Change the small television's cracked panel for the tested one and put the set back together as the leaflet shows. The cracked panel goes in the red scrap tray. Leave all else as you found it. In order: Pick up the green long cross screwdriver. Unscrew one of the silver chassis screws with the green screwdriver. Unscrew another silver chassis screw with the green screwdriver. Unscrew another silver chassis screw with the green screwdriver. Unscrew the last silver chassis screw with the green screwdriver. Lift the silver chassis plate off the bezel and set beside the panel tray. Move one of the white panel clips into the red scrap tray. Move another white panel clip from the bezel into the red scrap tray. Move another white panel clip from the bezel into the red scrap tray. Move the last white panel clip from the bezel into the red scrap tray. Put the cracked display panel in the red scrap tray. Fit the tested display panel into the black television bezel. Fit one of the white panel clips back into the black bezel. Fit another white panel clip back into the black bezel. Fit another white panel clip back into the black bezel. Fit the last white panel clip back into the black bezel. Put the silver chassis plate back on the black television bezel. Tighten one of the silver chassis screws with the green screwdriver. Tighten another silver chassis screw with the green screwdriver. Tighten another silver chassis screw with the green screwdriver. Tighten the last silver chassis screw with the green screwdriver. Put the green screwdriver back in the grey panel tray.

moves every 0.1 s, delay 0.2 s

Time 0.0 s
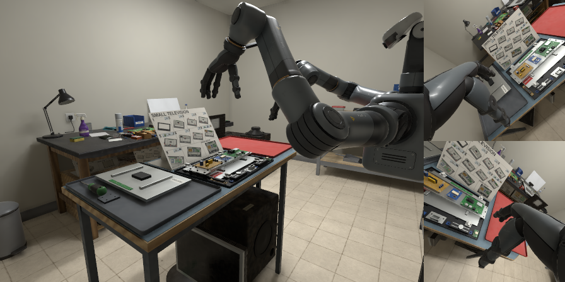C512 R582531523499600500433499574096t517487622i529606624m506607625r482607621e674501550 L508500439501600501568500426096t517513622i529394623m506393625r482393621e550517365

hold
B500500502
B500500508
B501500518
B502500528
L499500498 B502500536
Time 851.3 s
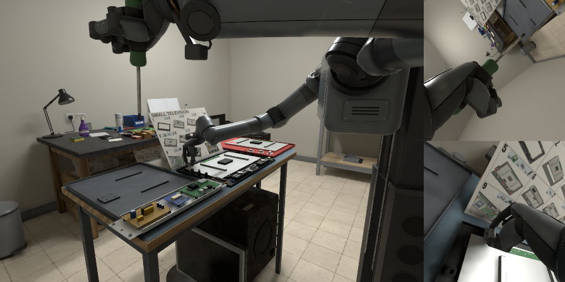C512 R470581516496600501440497580009t516529624i525563625m506545563r486543556e574529521 L450476348402513488511488401000t523465594i525456566m506462565r487462560e581479305

Rm500500504r500499503
R500500500t501503499r500499503
R500499500i500497499m500500503
R500498500t501503500r500500502
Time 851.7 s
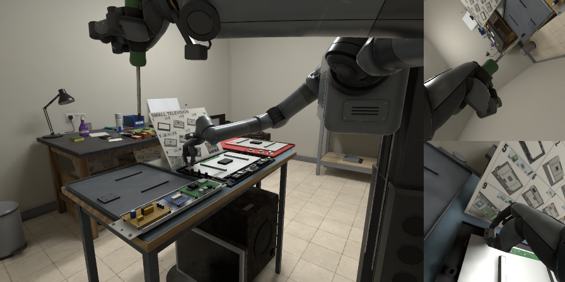C512 R470581516496600501440497580009t516529624i525564625m506544567r487542560e574529521 L450476348402513488511488401000t523465594i525456566m506462565r487462560e581479305

hold
R500498500m500500501
R500497500r500499501
Rm500500501
hold
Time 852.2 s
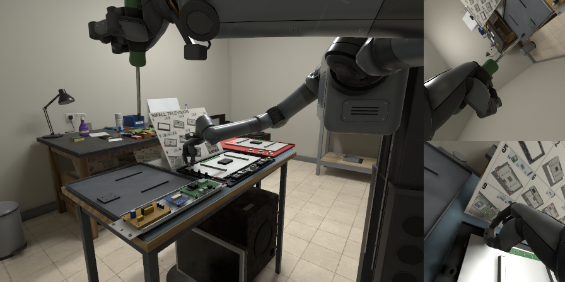C512 R470581516497600502440497580010t516528624i525564625m506544570r487541562e574529521 L450476349402513488511488401000t523464594i525456566m506462565r487462560e581479305

Ri500497500
hold
Rt501503500i500498500
R500498501t500501500i500499500
Rt500499500i500500499
R500497500t500499500i500502500
R501497500t500498500i500503500
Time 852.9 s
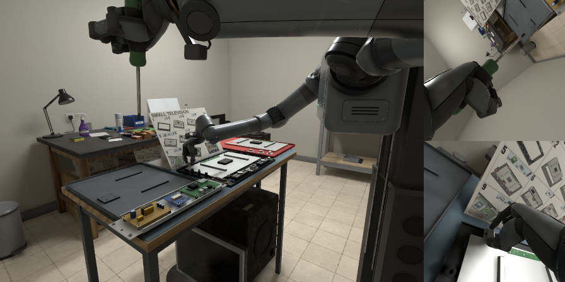C512 R470580517496600502440497580010t516527625i525564625m506544571r487540563e574528521 L450476348402513488511488401000t523465594i525456566m506462565r487462560e581479305

R502495500t500498500i500504500
R502493500t500495500i500504500m500500501r500500501e501496505
R504490501t500496499m500500502r500500502
R508489503t501498499m500500503r500500503
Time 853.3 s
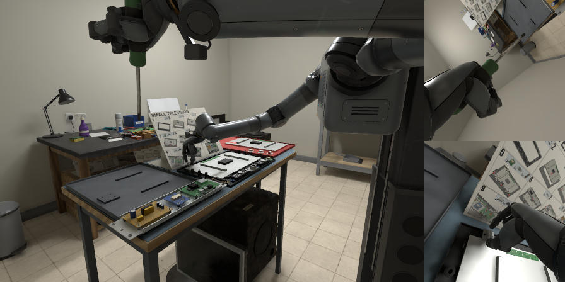C512 R471578517496600502441497580013t516526624i525567625m506544571r487540563e575528521 L450476348402513488511488401000t523465594i525456566m506462565r487462560e581479305

R515490507500499500500
R522490514
R529491520500499499500m500500501
R533492524500499499500
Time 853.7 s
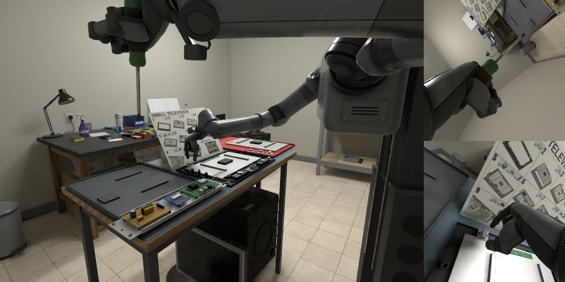C512 R474574518496600502440496580018t517522624i526570625m506544574r487540566e578527525 L450476348402513488511488401000t523465594i525456566m506462565r487462560e581479305

R536495528e537494523
R539498530e541491522
R540500531e543489519
R540501532e543487517
